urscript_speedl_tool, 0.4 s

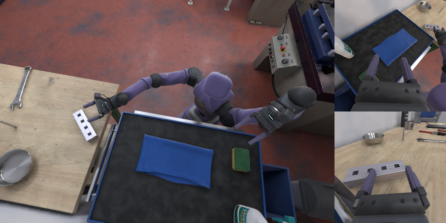R -351 711 305, -91 12 -40, -42 -10 90, 68. L 272 456 137, -71 55 -44, -53 0 85, 50. Camera 769, 5 91 41, 100 -5 0

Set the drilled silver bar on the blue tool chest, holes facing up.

speedl(in_tool([0.011, -0.095, -0.010, 0.46, 0.12, -0.38]), a=5) # right
rq_move(0) # right
speedl(in_tool([0.000, 0.001, 0.000, 0.00, 0.00, 0.00]), a=5) # left
rq_move(68) # left
